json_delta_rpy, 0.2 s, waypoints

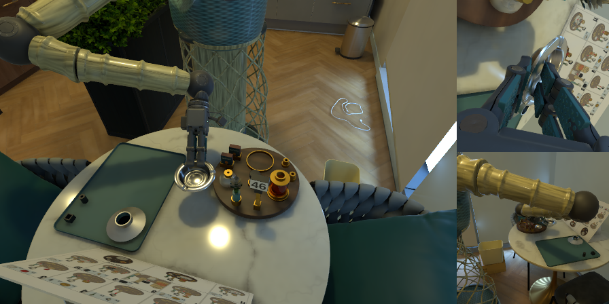R 648 -221 860, 78 -22 -59, 56 -16 81, 16. Camera 1169 -229 1431, -68 13 -72, 22 98 -3

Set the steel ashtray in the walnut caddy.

{"arm": {"position": {"x": -31.1, "y": 89.1, "z": 20.0}, "rotation": {"roll": -0.4, "pitch": -0.5, "yaw": 0.1}, "grip": 0.07}}
